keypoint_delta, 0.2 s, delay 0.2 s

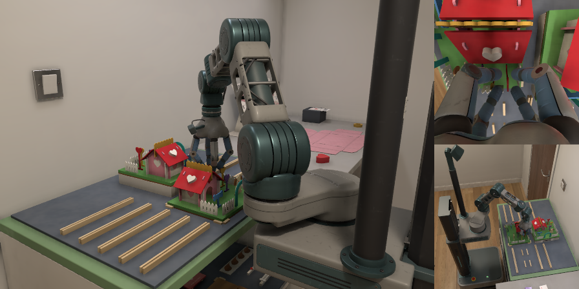R -20 373 1080, -1 100 0, -18 0 98, 30, tips 0 -25 157, 25 0 158, 0 25 158, -25 0 157. Base. Camera 470, 0 27 96, 100 0 0

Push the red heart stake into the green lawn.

R492455484499501505501501497t500499500i500500500m500500500r500500500 B500500500
